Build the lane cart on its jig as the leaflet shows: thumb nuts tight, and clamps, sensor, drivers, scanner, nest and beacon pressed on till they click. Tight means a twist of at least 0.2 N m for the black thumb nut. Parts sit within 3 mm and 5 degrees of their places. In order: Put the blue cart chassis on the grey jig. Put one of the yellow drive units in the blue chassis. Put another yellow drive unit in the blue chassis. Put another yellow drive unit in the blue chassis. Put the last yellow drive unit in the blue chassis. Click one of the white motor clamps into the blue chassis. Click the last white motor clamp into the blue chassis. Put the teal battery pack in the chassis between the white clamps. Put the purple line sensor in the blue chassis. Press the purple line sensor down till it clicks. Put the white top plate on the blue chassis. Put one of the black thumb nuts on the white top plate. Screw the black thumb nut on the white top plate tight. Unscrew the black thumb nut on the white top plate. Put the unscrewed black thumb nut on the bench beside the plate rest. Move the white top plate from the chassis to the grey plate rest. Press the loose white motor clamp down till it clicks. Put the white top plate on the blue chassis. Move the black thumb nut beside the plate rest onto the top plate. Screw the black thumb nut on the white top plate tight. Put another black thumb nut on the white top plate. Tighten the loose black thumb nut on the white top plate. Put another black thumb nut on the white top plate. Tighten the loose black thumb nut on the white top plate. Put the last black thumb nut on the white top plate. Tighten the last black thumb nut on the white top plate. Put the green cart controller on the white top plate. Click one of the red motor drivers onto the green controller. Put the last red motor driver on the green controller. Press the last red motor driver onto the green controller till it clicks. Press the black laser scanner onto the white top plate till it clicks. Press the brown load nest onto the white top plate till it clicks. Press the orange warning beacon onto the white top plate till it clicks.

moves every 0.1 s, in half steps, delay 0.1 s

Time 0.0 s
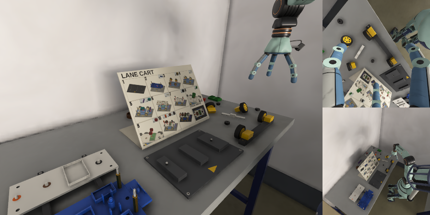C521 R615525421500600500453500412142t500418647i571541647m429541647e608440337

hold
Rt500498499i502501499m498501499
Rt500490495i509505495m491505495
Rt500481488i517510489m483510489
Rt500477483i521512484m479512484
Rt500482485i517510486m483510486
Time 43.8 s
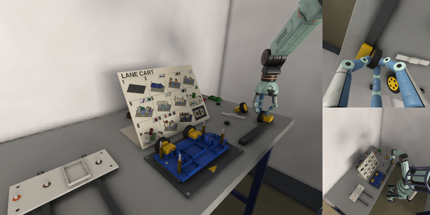C521 R623570435501600499436502577015t500479648i510508647m490508646e611460364

R497476498500488500500
R489450491500474500500
R471430471502454501500
R450424448501438503500
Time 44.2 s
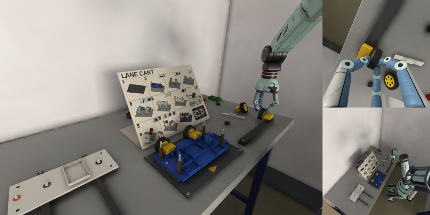C521 R622565434501600499429502570015t500478648i511507646m490507645e610458361

R432430432501428503500
R422444422500426500500
R416454416500426500500
R416458416499428502500
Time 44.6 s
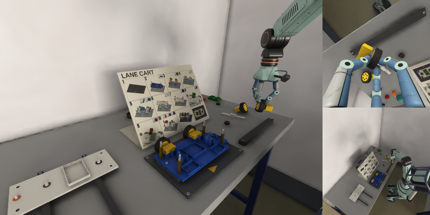C521 R609550420501600501403500526015t500478648i511507646m490507645e605450342

R416462416499428502500
R414466412499426502500
R412472411499424502500
R411480413502424501500
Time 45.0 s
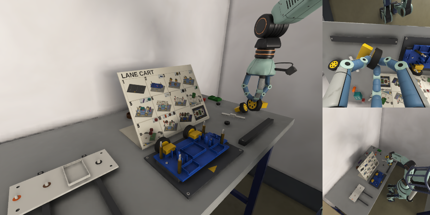C521 R590542401500600502404500471015t500478648i511507645m490507645e605445322

R411492410502424501500
R411500410500424500500
R409510412500422500500
R409518412499422502500
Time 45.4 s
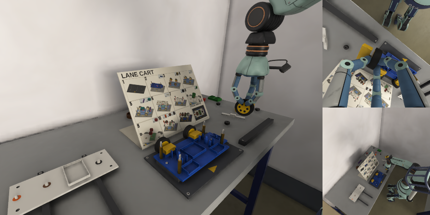C521 R571539382500600503435502424015t500478648i511507645m490507645e611444311

R412526411499426502500
R414534412502426501500
R413540414502426501500
R414542415500428500500
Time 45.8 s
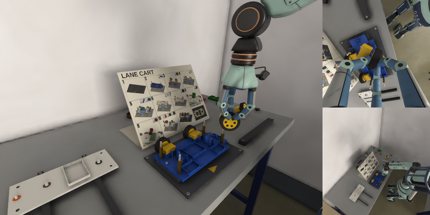C521 R552545363498600504488504401015t500478648i511507645m490507645e614444313

R414546415501426498500
R418548417503428499500
R434552433502438501500
R455550456499452502500
